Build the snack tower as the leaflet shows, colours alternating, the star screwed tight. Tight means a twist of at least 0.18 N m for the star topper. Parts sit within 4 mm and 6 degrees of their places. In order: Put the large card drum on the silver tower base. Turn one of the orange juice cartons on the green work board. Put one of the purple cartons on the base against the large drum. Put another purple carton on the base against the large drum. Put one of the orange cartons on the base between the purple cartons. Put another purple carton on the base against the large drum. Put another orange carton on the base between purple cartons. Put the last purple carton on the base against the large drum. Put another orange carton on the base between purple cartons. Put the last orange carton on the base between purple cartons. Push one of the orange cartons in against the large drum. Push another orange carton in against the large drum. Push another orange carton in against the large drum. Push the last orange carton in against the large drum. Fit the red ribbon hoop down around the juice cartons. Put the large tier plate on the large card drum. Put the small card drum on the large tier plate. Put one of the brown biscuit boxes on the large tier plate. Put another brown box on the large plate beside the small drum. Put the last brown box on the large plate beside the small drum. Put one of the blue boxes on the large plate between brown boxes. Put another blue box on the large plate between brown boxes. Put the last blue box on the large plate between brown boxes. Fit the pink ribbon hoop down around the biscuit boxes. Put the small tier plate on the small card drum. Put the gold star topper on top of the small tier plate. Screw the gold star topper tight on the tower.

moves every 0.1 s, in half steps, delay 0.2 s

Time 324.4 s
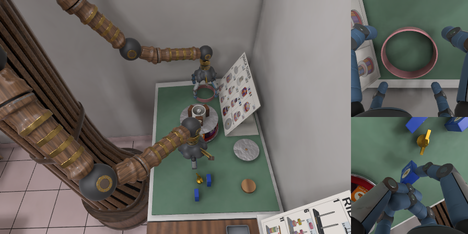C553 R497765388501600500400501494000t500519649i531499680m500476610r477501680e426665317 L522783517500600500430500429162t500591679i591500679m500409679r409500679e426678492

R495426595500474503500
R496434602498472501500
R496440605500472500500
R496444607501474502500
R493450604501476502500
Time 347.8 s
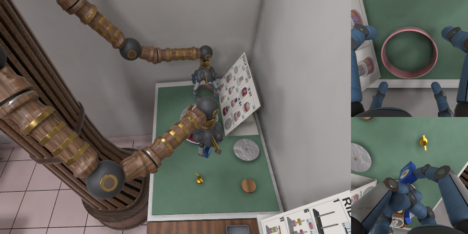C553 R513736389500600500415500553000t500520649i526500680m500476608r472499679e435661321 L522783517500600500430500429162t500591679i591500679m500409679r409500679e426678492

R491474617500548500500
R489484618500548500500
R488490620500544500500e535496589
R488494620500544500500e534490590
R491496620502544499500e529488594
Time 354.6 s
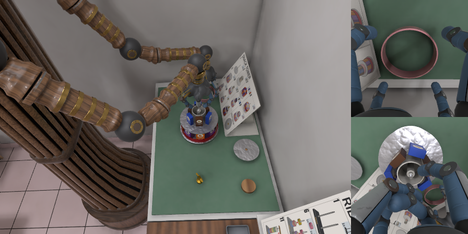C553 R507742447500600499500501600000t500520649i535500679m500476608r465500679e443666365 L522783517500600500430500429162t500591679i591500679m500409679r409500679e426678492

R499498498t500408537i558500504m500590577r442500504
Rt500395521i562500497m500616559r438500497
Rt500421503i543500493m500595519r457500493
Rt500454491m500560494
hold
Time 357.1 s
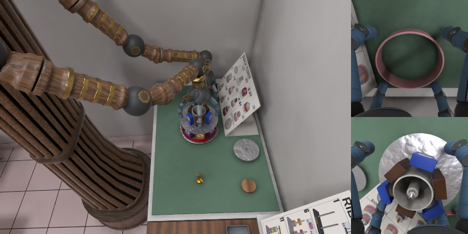C553 R508760446500596473500527596174t500403679i596500679m500597679r403500679e449658386 L522793517500600499429500430162t500591679i591500679m500409679r409500679e431675494

R496498493
hold
hold
Lt500496500i499500500m500501500r502500500
Lt500490500i493500500m500507500r508500500
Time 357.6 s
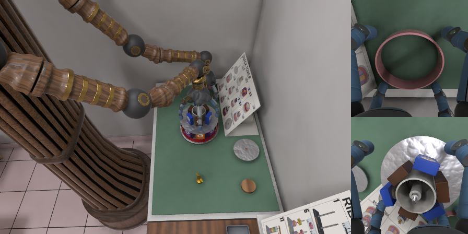C553 R508760444500596473500527596175t500402679i596500679m500597679r403500679e448658385 L522793517501600499429500430162t500591679i591500679m500409679r409500679e431675494

Lt500487500i489500500m500511500r512500500
Lt500491500i489500500m500511500r512500500
L496498498i489500500m500511500r511500500
Lt500498500i496500500m500504500r505500500
Lt500497500i495500500m500505500r504500500
Lt500504500i496500500m500504500r504500500
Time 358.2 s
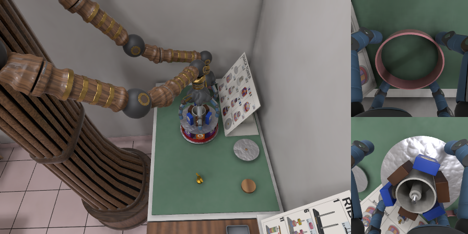C553 R508760444500596473500527596175t500402679i596500679m500597679r403500679e448658385 L522793517501600499429500430135t500578679i578500679m500423679r424500679e431675494

Lt500493500i479500498m500521498r521500498
Lt500479498i462500493m500538493r538500493
Lt500472496i454499490m500543490r546499489
Lt500477497i460498492m500536492r539498492
Lt500482498i467498495m500529495r533498494
Lt500487500i474499497m500523497r526499497
Lt500491500i478499498m500519498r522499498
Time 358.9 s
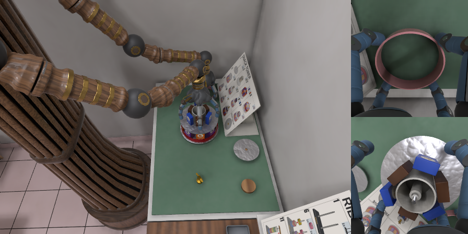C553 R508760444500596473500527596175t500402679i596500679m500597679r403500679e448658385 L522793517501600499429500430130t500577679i575501679m500428679r427501679e431675494

Lt500492500i480499498m500517498r519499498
Li481499498m501515498r519498498
Lm501516498
R497498497 Li480499499r520498498
R498498494
hold
R497498497 Li478498498m500518498
R495498504
R495498510500498500500
R498496510507490496500
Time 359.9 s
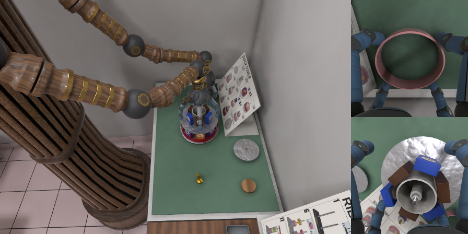C553 R508760444500596473500527596175t500402679i596500679m500597679r403500679e448658385 L522793517501600499429500430130t500577679i575501679m500428679r427501679e431675494

R500494506516478494500
R498496501526462490500e468544427
R501496504532452485500
R501498504534450481500
R501500507530454479500
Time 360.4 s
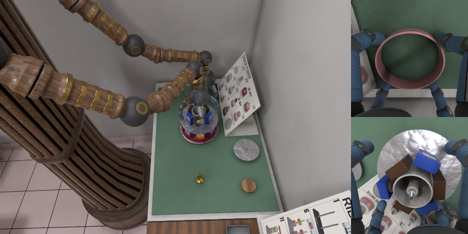C553 R509760448509599488480514597175t500402679i597500679m500597679r403500679e442666370 L522793517500600499429500430130t500577679i575501679m500428679r427501679e431675494

R500502506521466482500
R500502506514480488500
R500502503506490495500
R500500500
R504498502
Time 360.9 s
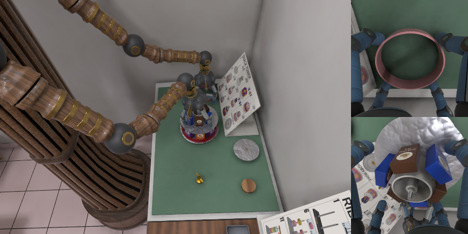C553 R510760450524596513450500587175t500402679i597500679m500597679r403500679e434673357 L522793517501600499429500430130t500577679i575501679m500428679r427501679e431675494

R508498503
R508500503
R507500502
R504498502
R501498502
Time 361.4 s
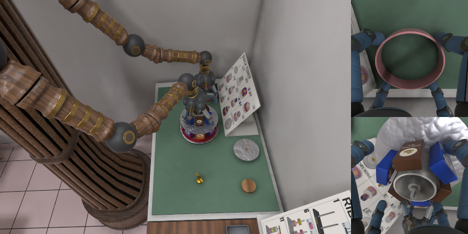C553 R513761452524596513450500586175t500402679i597500679m500597679r403500679e436671359 L522793517501600499429500430130t500577679i575501679m500428679r427501679e431675494

R500498500
hold
hold
hold
hold
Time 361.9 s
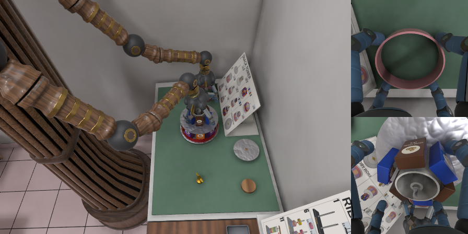C553 R513761452524596513450500586175t500402679i597500679m500597679r403500679e436671360 L522793517501600499429500430130t500577679i575501679m500428679r427501679e431675494

R500498497
R497498497
R493498495
R488498492501498502500
R488496492499488508500
R489494494496476517500
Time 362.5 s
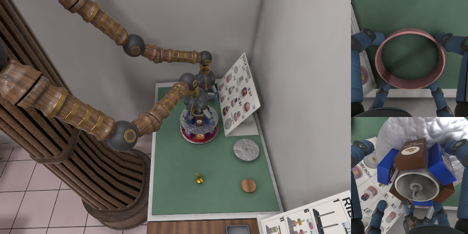C553 R513761452523596514449500586175t500402679i597500679m500597679r403500679e435672359 L522793517501600499429500430130t500577679i575501679m500428679r427501679e431675494

R489496494495462528500
R486498493498452537500
R488496495502452538500
R486496496505456536500
R487498498504466526500
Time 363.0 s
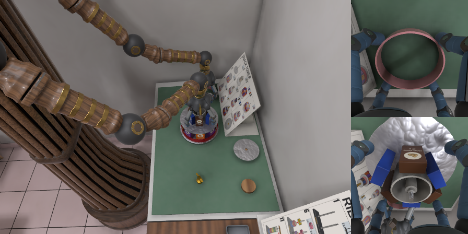C553 R509761450493599514424485563175t500402679i597500679m500597679r403500679e447662364 L522793517501600499429500430130t500577679i575501679m500428679r427501679e431675494

R490498498503480516500
R493496498502490509500
R493498498
R490498501
R487498503
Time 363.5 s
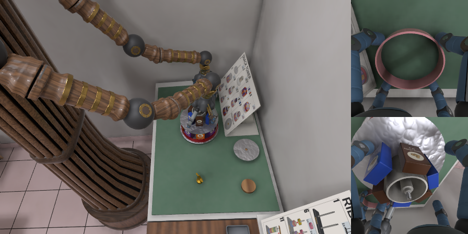C553 R506761450476596514417472548175t500402679i597500679m500597679r403500679e452657372 L522793517501600499429500430130t500577679i575501679m500428679r427501679e431675494

R487498506
R488498505
R490498504
R493496501
hold
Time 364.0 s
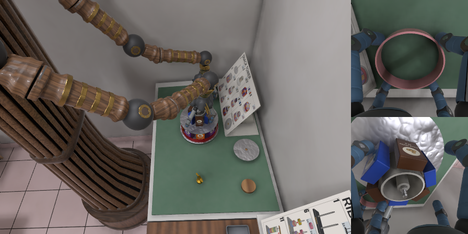C553 R504761452476596514417472548175t500402679i597500679m500597679r403500679e451658372 L522793517501600499429500430130t500577679i575501679m500428679r427501679e431675494

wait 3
R496498498
hold
R496498498
R496498498 Lr521499497
hold
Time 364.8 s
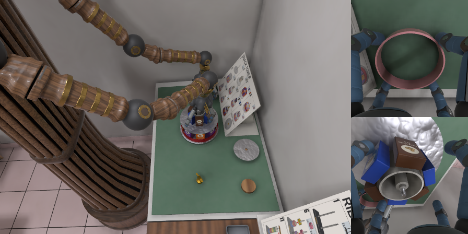C553 R503760452476596514417472548175t500402679i597500679m500597679r403500679e451658372 L522793517501600499429500430130t500577679i575501679m500428679r427501679e431675494

hold
R500498494
R505498493499502498500
R503496495493510501500
R497494497483520502500
R494494500472534501500
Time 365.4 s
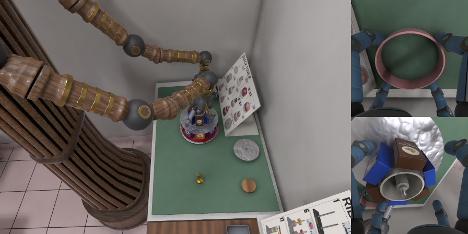C553 R504760452476596513417473550175t500402679i597500679m500597679r403500679e451657373 L522793517501600499429500430130t500577679i575501679m500428679r427501679e431675494

R493494498463544500500
R495496497463542500500
R495500497467538499500
R495500497476526497500
R495498497485514498500
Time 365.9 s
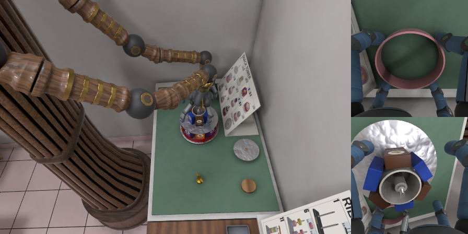C553 R504760451476597493441491580175t500402679i597500679m500597679r403500679e453652386 L522793517501600499429500430130t500577679i575501679m500428679r427501679e431675494

R495500494493506498500
R495498494499502498500
R492498491
R491498492
R492498494
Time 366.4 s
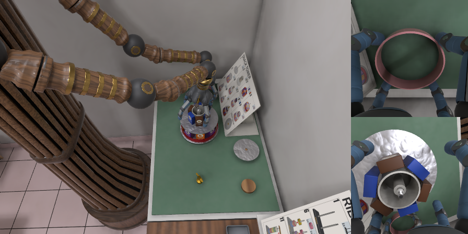C553 R503760450477596486450500587175t500402679i597500679m500597679r403500679e453652389 L522793517501600499429500430130t500577679i575501679m500428679r427501679e431675494

R492498494
R492498497
R493498498
R495498497
R495498497
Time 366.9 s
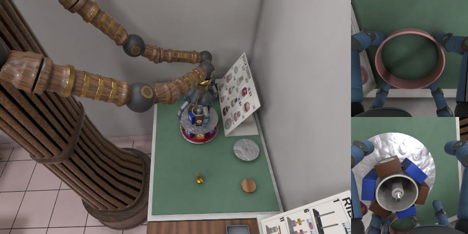C553 R502761450477596486450500587175t500402679i597500679m500597679r403500679e452653387 L522793517501600499429500430130t500577679i575501679m500428679r427501679e431675494

hold
hold
hold
R504496502 L496490498
R510494505 L496480498i479499498m501517498r520499498
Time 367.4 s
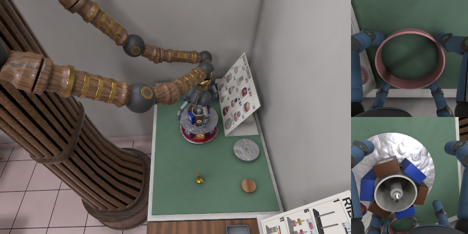C553 R501761449477596486450500587175t500402679i597500679m500597679r403500679e452653387 L522793517501600499429500430130t500577679i575501679m500428679r427501679e431675494

R507492505 L497460497
R500490500 L496440495
R496482498 L495420491
R496470495 L492408485
R505452490502498499500e518488479 L493402474
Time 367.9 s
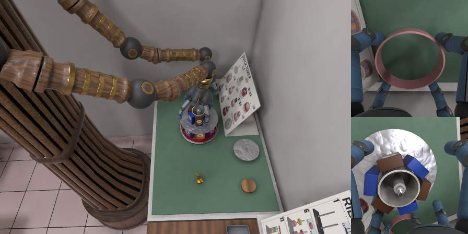C553 R503759451476596486450500587175t500402679i597500679m500597679r403500679e453651389 L522783517501600499429500430130t500577679i576501679m500428679r427501679e423680491

R518440484 L491406465
R541442474505496496500 L489412454
R561452463506492495500 L487420442
R572468455506492495500 L483430429
R575480453506492495500 L481440421
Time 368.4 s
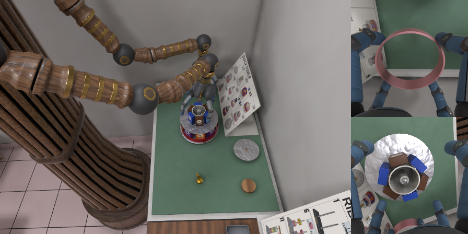C553 R510746447480597488447500585175t500402679i597500679m500597679r403500679e458648379 L520757508502600500429501430130t500577679i576501679m500428679r427501679e415684486

R569490442506492492500 L480450414
R561494430506490489500 L481458408
R544500416508490491500 L479466404
R529504408506492492500e496506426 L480472401
R519510406506492489500 L478482399
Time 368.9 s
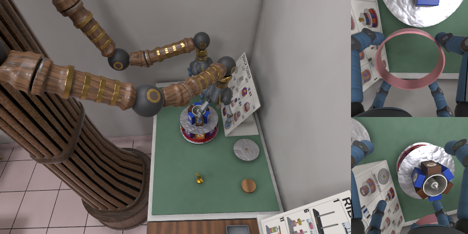C553 R530743432487599492440498580175t500402679i597500679m500597679r403500679e461645369 L515743486501600500429501430130t500577679i576501679m500428679r427501679e410686481

R515516407505490490500 L477490401
R510532414506490492500 L478498405
R509544423506492492500 L480508414498500501500
R507554441503494492500 L483522432
R501556459502494493500 L489530454
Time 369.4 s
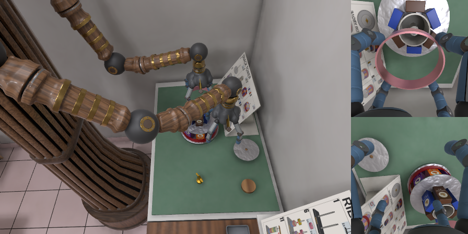C553 R536749407495600498433498574175t500402679i597500679m500597679r403500679e456651349 L510740459501600500429501430130t500577679i576501679m500428679r427501679e407687475

R500550479502496496500 L494528478
R499542490502498496500 L498520494
R499528498 L498510501
R496516501500498497500
R496504501
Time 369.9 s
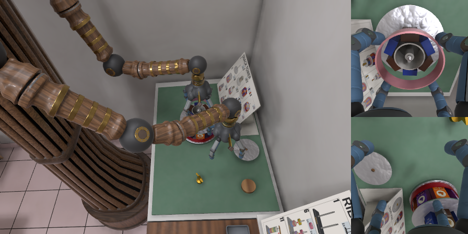C553 R537763399499600500430499571175t500402679i597500679m500597679r403500679e453655350 L508747450500600500429500430130t500577679i576501679m500428679r427501679e406687474

hold
hold
hold
hold
Lt501491500i478498498m500517499r520500498
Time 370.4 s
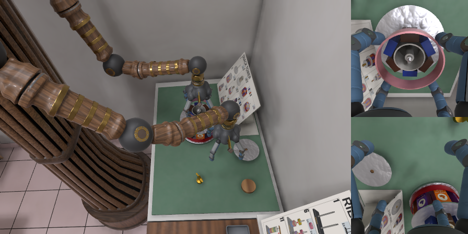C553 R537764399500600500429500571175t500402679i597500679m500597679r403500679e452655350 L508748450500600499429500430130t500577679i576501679m500428679r427501679e406687474

R495498504 L497498503
R497498505
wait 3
L498500501
L500500503
L500502503
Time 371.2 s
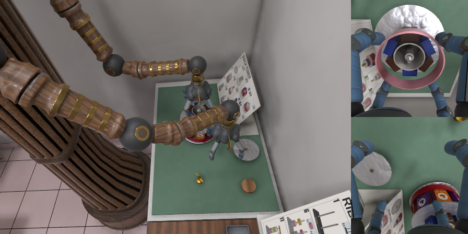C553 R537764399500600500429500571175t500402679i597500679m500597679r403500679e453655350 L508748450500600499429500430130t500577679i575501679m500428679r427501679e406687474

L501504502
L500506500
L497506500
L496508501
L497510500
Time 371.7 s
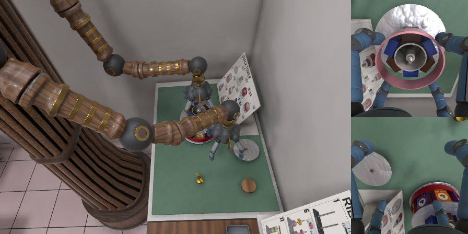C553 R537764399500600500429500571175t500402679i597500679m500597679r403500679e453655350 L509749451500600499429500430130t500577679i575501679m500428679r427501679e407687474

L497510500
L498508501
L497506503
L498506501
L497506500
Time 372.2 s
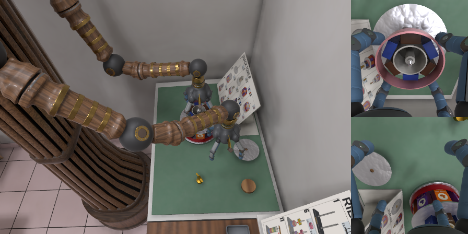C553 R537764399500600500429500571175t500402679i597500679m500597679r403500679e453655350 L509752451500600499429500430130t500577679i575501679m500428679r427501679e406687474

hold
hold
hold
L497506500
L497514500
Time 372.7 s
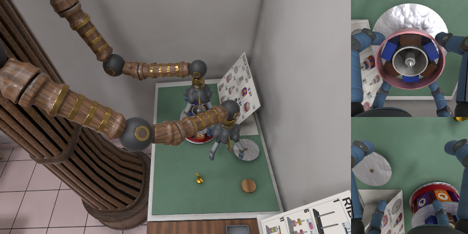C553 R537764399500600500429500571175t500402679i597500679m500597679r403500679e453655350 L509753451500600499429500430130t500577679i575501679m500428679r427501679e406687474

L498526501
L498534501
L497538503
L497536500499500498500
L497530500t501491500i477499498m500518498r519499498
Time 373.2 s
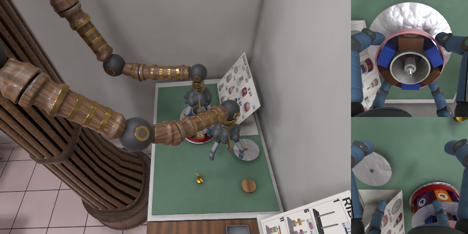C553 R537764399500600500429500571175t500402679i597500679m500597679r403500679e453655350 L509761451500600499429500430130t500577679i575501679m500428679r427501679e406687474

L497522503
L498514501
L498506501
L497502500
R497498500
